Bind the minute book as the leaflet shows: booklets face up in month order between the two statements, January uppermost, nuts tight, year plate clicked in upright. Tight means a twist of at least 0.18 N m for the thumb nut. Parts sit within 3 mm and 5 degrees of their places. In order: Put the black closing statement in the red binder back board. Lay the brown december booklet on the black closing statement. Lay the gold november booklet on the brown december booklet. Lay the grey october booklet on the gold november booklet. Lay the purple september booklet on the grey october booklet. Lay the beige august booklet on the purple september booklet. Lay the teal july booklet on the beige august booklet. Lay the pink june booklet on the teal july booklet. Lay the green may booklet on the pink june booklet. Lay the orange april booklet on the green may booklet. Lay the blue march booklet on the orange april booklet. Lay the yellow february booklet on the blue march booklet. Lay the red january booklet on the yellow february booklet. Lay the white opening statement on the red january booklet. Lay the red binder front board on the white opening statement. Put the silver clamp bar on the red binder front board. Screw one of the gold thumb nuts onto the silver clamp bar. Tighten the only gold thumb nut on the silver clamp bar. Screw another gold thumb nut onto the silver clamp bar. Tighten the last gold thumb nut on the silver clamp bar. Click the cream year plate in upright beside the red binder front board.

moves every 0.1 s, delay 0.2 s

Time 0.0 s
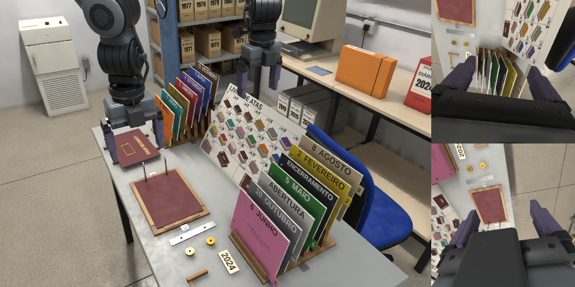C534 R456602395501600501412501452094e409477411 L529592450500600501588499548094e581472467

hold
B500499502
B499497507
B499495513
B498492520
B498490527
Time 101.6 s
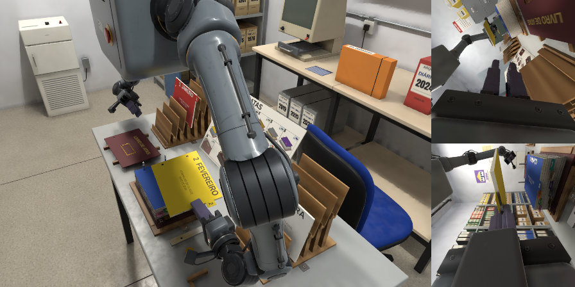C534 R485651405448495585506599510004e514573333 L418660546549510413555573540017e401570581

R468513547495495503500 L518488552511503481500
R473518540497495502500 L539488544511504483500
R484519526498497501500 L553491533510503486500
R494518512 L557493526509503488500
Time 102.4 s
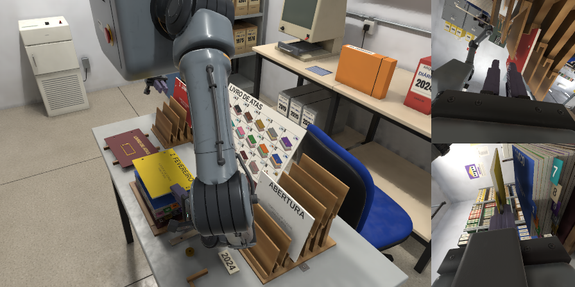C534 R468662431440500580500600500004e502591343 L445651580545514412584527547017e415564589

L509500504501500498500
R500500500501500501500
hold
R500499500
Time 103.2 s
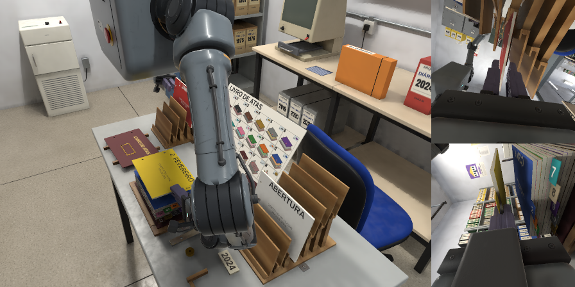C534 R468663431440499580499600501004e502591344 L453651583545515412585521548017e419565589

R501509501 L505502489500500500483
R500506501 L503501493
R500503500 L501500497
hold
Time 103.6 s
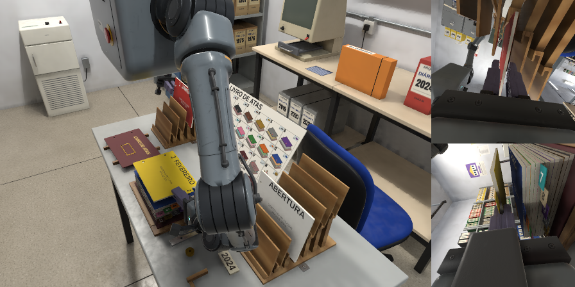C534 R469666431440498580499600502004e504594346 L455652578545514412585521547017e417564589

hold
hold
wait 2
R499502500498500500500 L500492500
R498504500496500499500 L502482502
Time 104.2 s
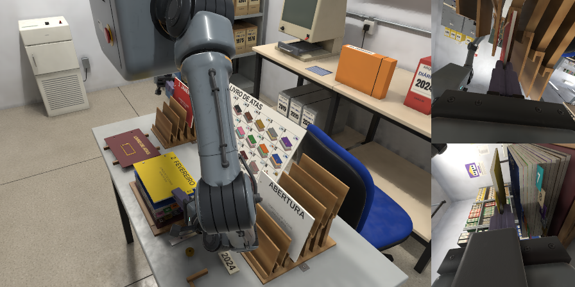C534 R469666431440499580499600501004e504594347 L456652578545515412585521548004e417563590

R498504500496501498500 L506466505496501498500
R500504500497501498500 L509453506492502496500
R501503500498500499500 L511444505490502495500
R501502501499499500514 L508442503487502495500
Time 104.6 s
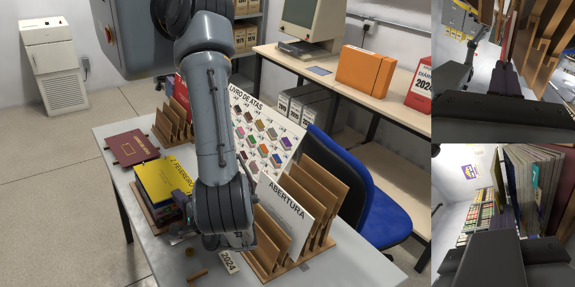C534 R468668431440504580501600496004e502593345 L457644579545513412586521547004e415557591

R500501500500500500506 L492452492485502500500
L475467480484501506500e472484493
L462491473485500512500e473492491
L457511470488500515500e483500493
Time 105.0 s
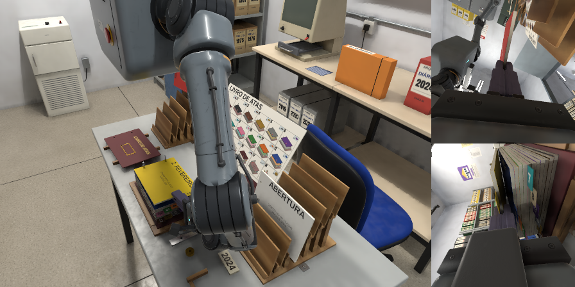C534 R468669431440506580502600494004e502593345 L459620579542495410588525540004e409545592

L456519467490500516500
L457521466491501516500
R500501500497500498500 L460522462490501517500
R502502498495500497500 L466523458490501518500
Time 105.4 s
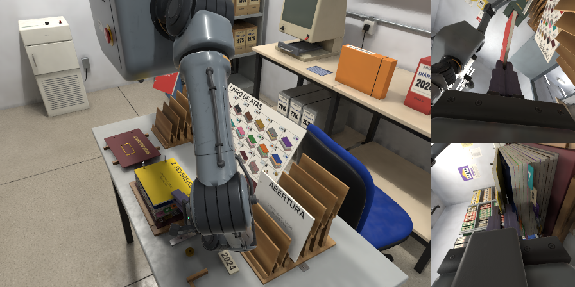C534 R468669431440506580502600494010e502593345 L440622566545488412580550534004e400544589

R508501490496500497500 L477523458491501518500
R514500484 L487521461492502517500
R517499480500500499500 L495520463492502516500
R516498477502501497500 L502518466493501514500
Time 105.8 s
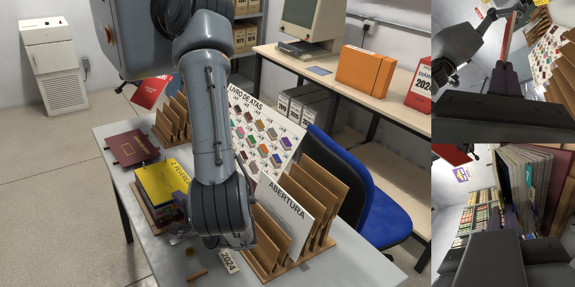C534 R469669429440512579505599490010e502590343 L425632548548488413563574524004e400550588

R514497475503502496500 L506515467494501513500
R514496473504502495500 L507514467494502512500
R517495471506502493500 L509514467494502511500
R520495468508503491500 L512514467495501511500e479514480
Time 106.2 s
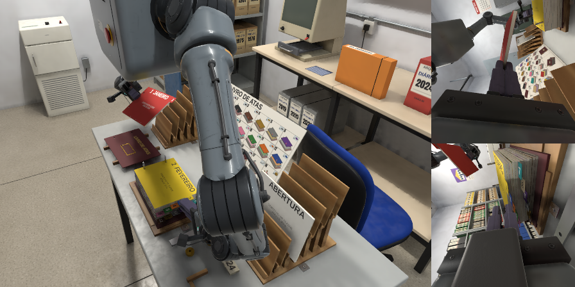C534 R476669419442512580509599491010e505586339 L425640533548491413544589515004e397561583

R521494466508503490500 L512514466496501512500e479511480
R525494458509503488500 L514515459496502513500
R533493450511502486500 L517516450495503513500
R535493450511502485500 L519514450496503511500
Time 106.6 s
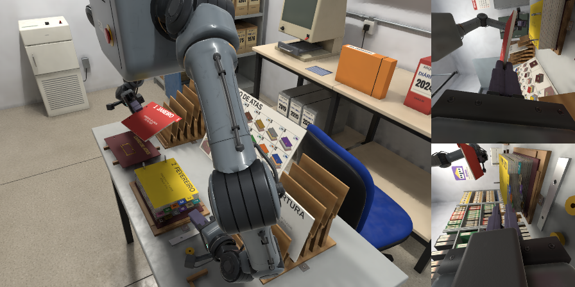C534 R484666405447511584522598501010e511579335 L429647518548493412527596507004e389569575

R533494457510501486500 L519510456498504508500
R529495462510500486507 L517507461499505506500
R534494461510499484500e530491510 L519505458500505506500
R537492458509499483500 L521505454500505506500
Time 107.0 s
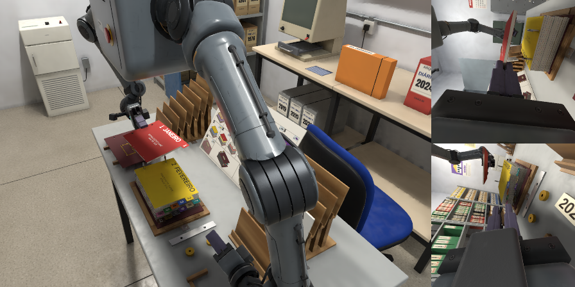C534 R498663384451509587543589515010e523575337 L436653497544497410510599501004e383577564

R539491453510499482500 L520511455499505505500
R542493454511498481500 L518517462499505504500
R550493468511497479500 L512518476
R557493487511496478500 L505516490500501501500
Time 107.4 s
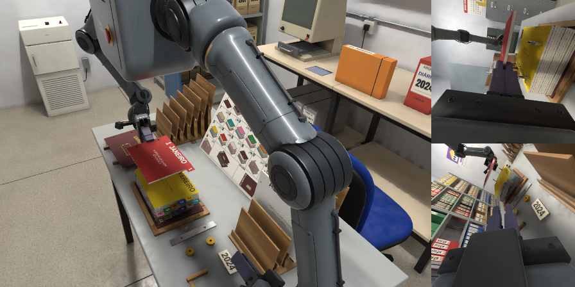C534 R514660365453509588564572527010e534572341 L444656477537500407502600501004e384587555

R558496510510496480500 L501511499
R555499528508496482500 L501505501
R547500533506497485500
R538499529504498488500
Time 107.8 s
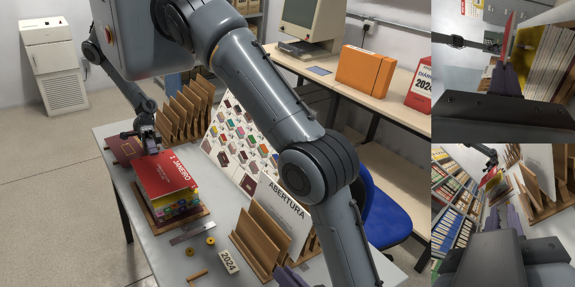C534 R539657358451511586581543541017e539574346 L448663471534501406499600501004e389594550

R526499521503499492500
R517499514502499495500
R508500507501500497500
R503500502
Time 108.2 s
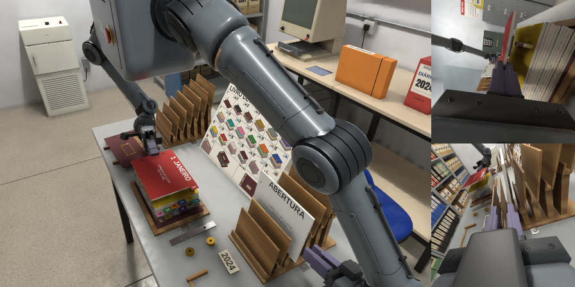C534 R556657370449514585585524547017e545573351 L448664471534501406499600501004e389594550

hold
hold
R497501505 L502500502
R495501510 L503500503499499499500
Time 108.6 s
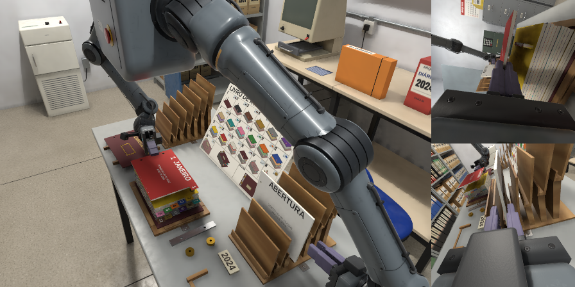C534 R558656371449514585586521547017e546573351 L448664471534501406499600501004e389594550

R492500515 L503502503
R490501518 L502505501
R491502515 L501507500
R494501510500500500483 L501508500
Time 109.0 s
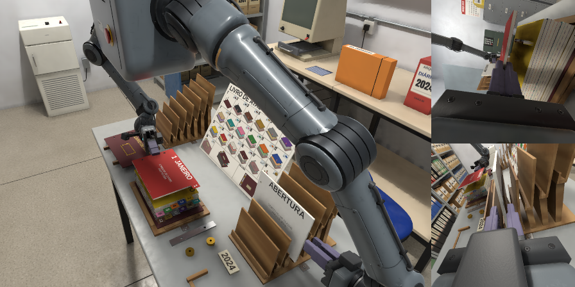C534 R556657376449514585586521547017e546570350 L449664472535500406500600500004e390595550

R497500505 L500506500
R499500502 L500503500
hold
hold
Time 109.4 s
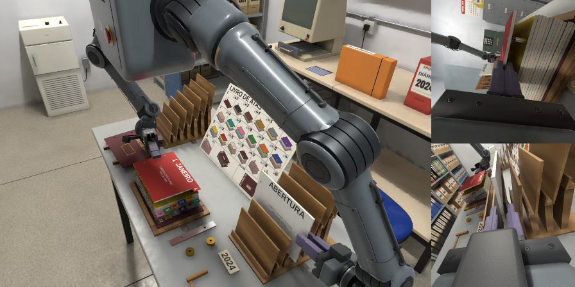C534 R553657380450514585586521547017e546568348 L449667472535500406500600500004e392597550

hold
hold
hold
L500502500501500501500
L500504500503501501500
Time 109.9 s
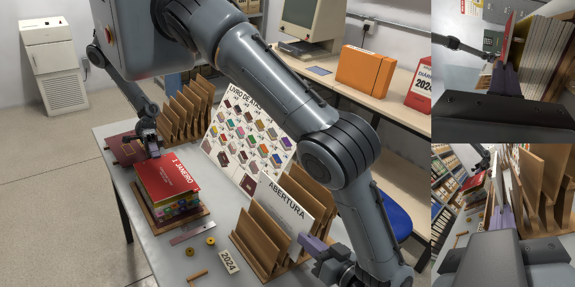C534 R553657380449514585586521547004e546568348 L449668472535500406500600500004e393597550

L500504500503501501500
L500504500502500502500
hold
hold
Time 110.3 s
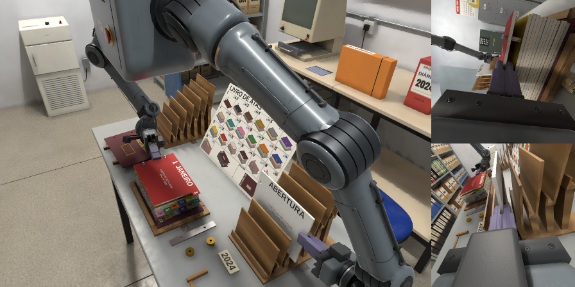C534 R553657380449514585586521547004e546568348 L449669472534505406498600504004e392596550

L499502500
L498501500
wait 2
L500500500
hold
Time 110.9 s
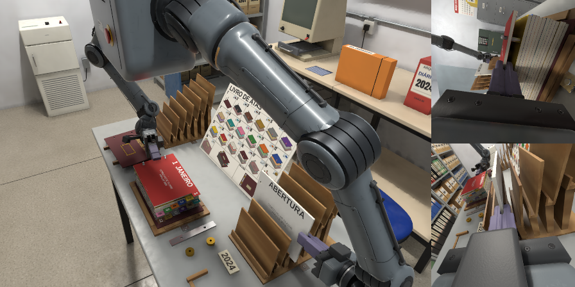C534 R553657380449514585585521547004e546568348 L449670472534506406497600505004e391596550

L501500501
hold
hold
hold
R501492500500500500500 L500499500500500500514
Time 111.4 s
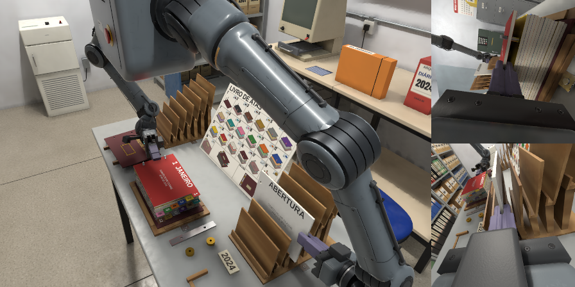C534 R553657380449514585585521547004e546568348 L449670472534506406497600505004e391596550

R503481501 L500499500500500500506
R506464503504499502500
R509450506508499505500 L500500500
R510441507511499507500
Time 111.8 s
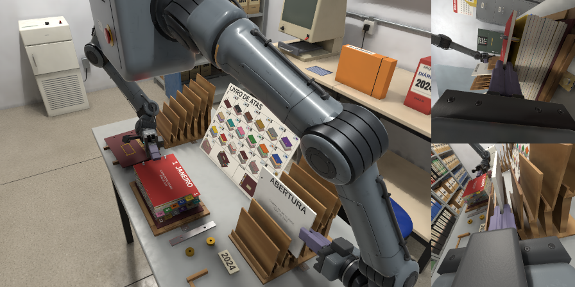C534 R554652381449514585585521548004e546564346 L449670472534506406497600505004e391596550

R507441504511498509500 L500502501501500500500
R490453497507498514500 L498499503502500501500
R471470490502499519500 L494497508504500502500
R456493485496500521500 L488497517505502500500
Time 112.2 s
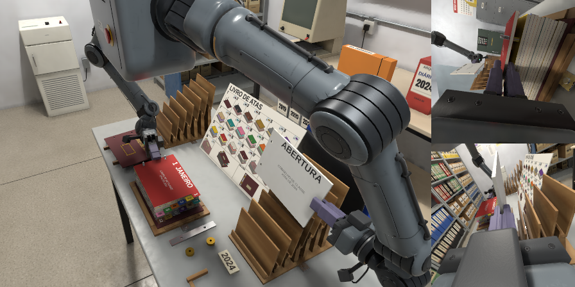C534 R557627383447497585582523553004e546550340 L449670472534507406497600506010e391596550

R449511482492499521500 L484497523507505498500
R447518483489499521500 L483496523514510495500
R448520486488499521500 L479496519521515493537
R448522493488499521500 L477496517524518492500
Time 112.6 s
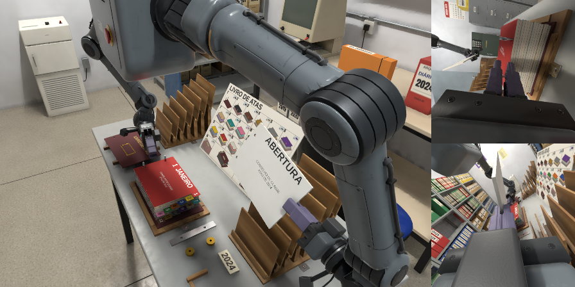C534 R537626377449487585570552550004e541546335 L443668480529516406499599516010e388590555

R449523503488498520500 L478497518525518492500
R456523514488498519500 L480497519524517492500
R463523521488498518500 L480497519522516493500
R470520524490498516500e486531504 L483498517519514494500
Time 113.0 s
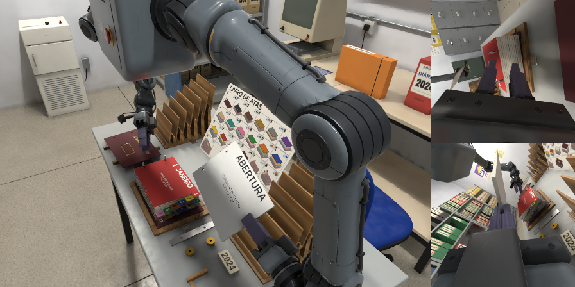C534 R515635375452487587548579538004e539554336 L434667488509548412519585548033e385576567

R476516524492498513500e483529503 L486499514517512495500
R479514524493498511500e477524498 L488501512515511495500
R479513524493498511500e471517494 L488501512514511495500
R477512527492498511500e468512490 L487502513516512495500
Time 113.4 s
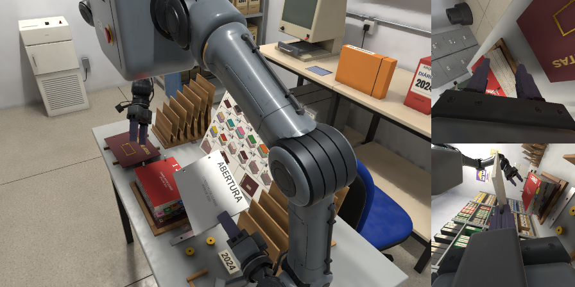C534 R503644386452490587528592526004e533567337 L427666496497570429538567564047e385564574

R477513530492498509500e469509491 L486504514517512494500
R475513534492497508500e471511495 L485505516519513494500
R471512542493496508500 L483506520522516493500
R468511547493495507500 L483507523524517491500
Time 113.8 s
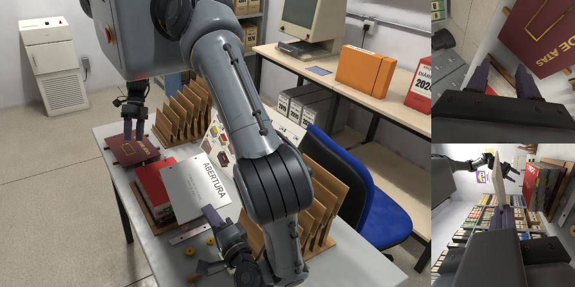C534 R492650398450493587512598515004e519573334 L421667502493586449555546569047e385558577

R469509546494495505500 L484506523523516492500
R472508541495495503500 L486505520521515493500
R475510539496495502500 L488508516518513494500
R476514538497496502500 L488512513515510495500e484512481
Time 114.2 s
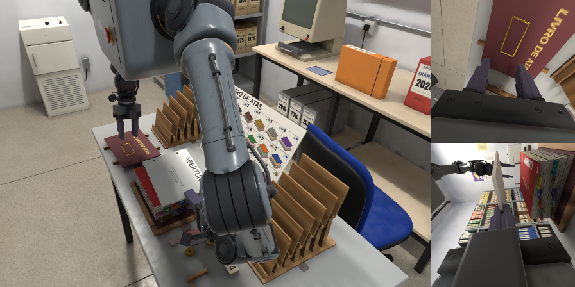C534 R479654418444497583502600505004e507580335 L415670512495598482576515563047e383552578

R483517527498497502500 L492514508510506497500e490515486
R492517512 L497514504
R499511502 L502510501501501499500
R500504500
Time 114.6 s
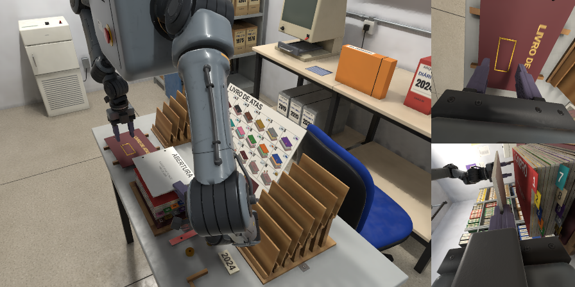C534 R470661432440499580499600501004e501590342 L410674517500600501584500554047e378556572

R499501500
hold
hold
R500501500501500501500 L501504499
R499503500 L502510499
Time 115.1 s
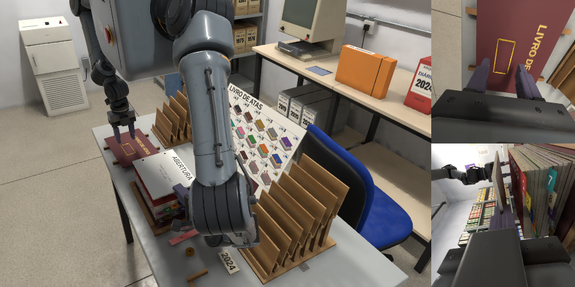C534 R470663432440499580500600500004e502593345 L410676517500600501584499554047e378557571

R500506500 L502517500
R500508500 L502522500
R500506500 L501519499500499500500
L500512500
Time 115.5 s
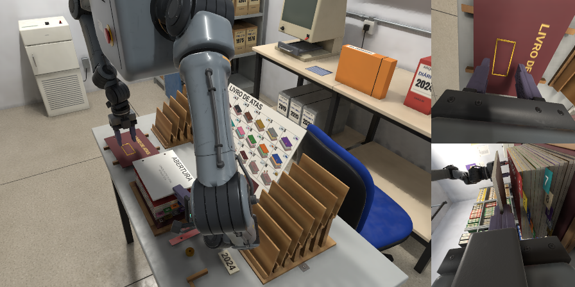C534 R470665432440499580499600501004e502594346 L411680517500600501584499554047e377560569

L499507500
R500500500 L499505500
L500503500
L500501499
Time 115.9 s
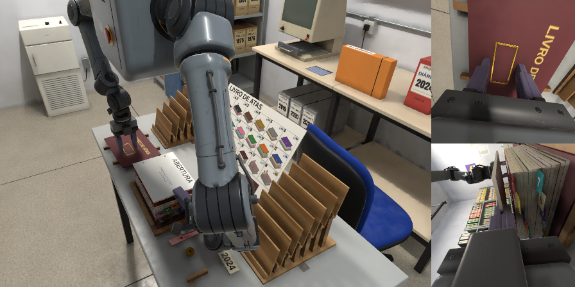C534 R470666432440499580499600501004e503595347 L411687516500600501584499555047e376564566

hold
hold
hold
R500500500499501499507 L500501500500500500497
R500500500497501498500
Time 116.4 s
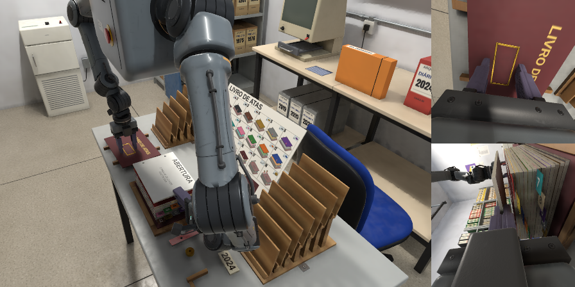C534 R470666432440499580499600501004e503595347 L411687516500600501584499555047e376565565

R500501500496500498500 L500501500
R500500501497500499500
R500501501498500499500
R500501500 L500501500500500500497
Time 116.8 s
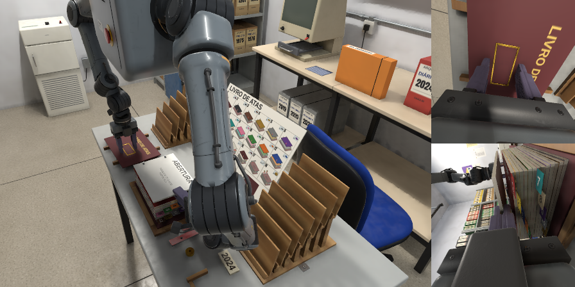C534 R470666432440503580501600497004e501593345 L411688516500600501584499555047e376565565

hold
L500501500500500500497
hold
L500501500500500500497
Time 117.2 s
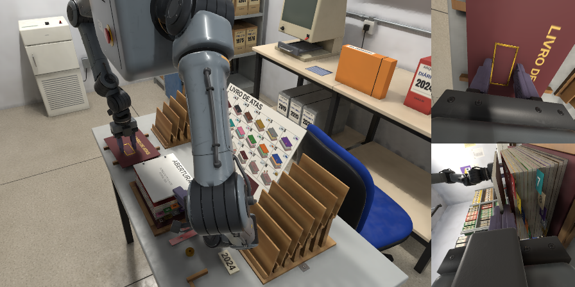C534 R469667432440504580502600496005e501593345 L411688516500600501584499555041e376565565

hold
L500501500500500500497
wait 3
R499500500499499500500
hold
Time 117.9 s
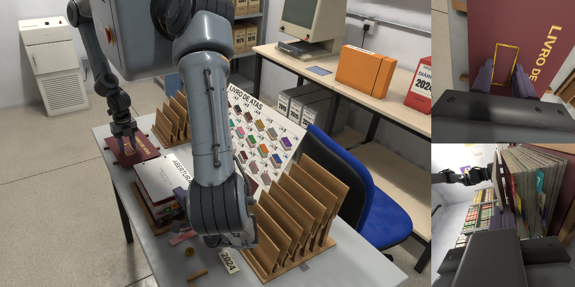C534 R469667432440504580502600496005e501593345 L411688516500600501584499555037e376565565

hold
hold
hold
R500500500500500500514 L500501500500500500490
R500500500500500500506 L500501500500500500490
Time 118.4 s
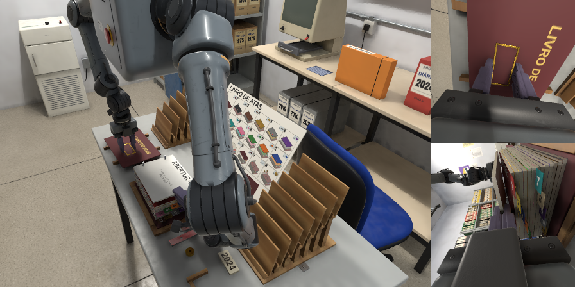C534 R469667432440505580502600495005e501593345 L411688516500600501584499555037e376565565

L500501500500500500490
hold
hold
hold
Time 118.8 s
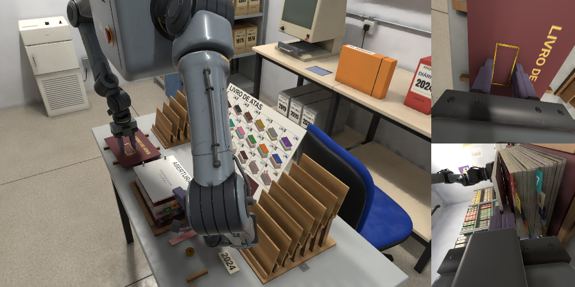C534 R469667432440505580502600495005e501593345 L411688516500600501584499555036e376565565

hold
hold
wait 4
R501501500498500499500
R502503499495500497500
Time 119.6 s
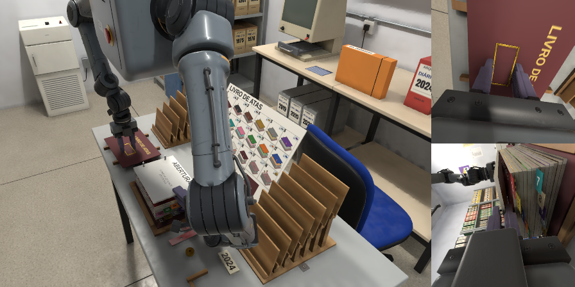C534 R469667432440505580502600495011e501593345 L411688516500600501584499555036e376565565

R507502492495500497500
R516500482497500498500
R519499477
R514499481
